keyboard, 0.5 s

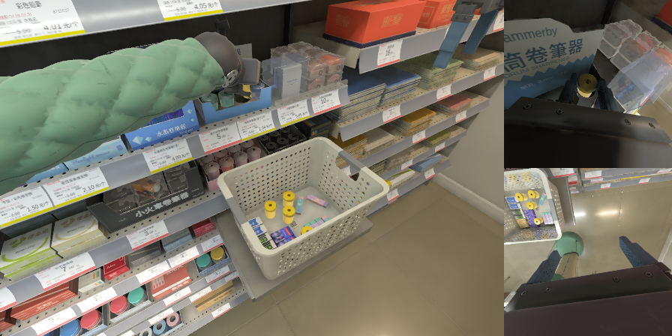R 390 157 469, 0 100 0, 82 0 58, 110. L -24 226 580, 23 47 85, 96 0 -26, 37. Camera 1533, -3 69 73, 100 5 0

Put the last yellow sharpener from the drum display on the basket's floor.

R> d1 L> d2 r50 s10 i5 q17 x2
